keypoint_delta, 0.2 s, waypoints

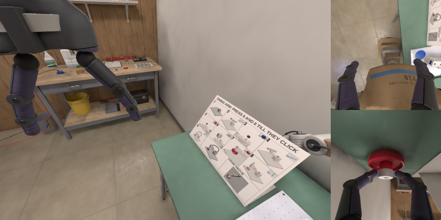R 511 564 494, -15 71 69, -98 0 -22, 40, tips 0 -27 146, 0 29 146. L -123 124 148, 0 100 0, 98 0 22, 126, tips 0 75 146, 0 -74 147. Base. Camera 604, 0 58 81, 100 0 0

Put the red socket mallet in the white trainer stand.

R500500500492499498508499502t500505500i500496500 L500500500
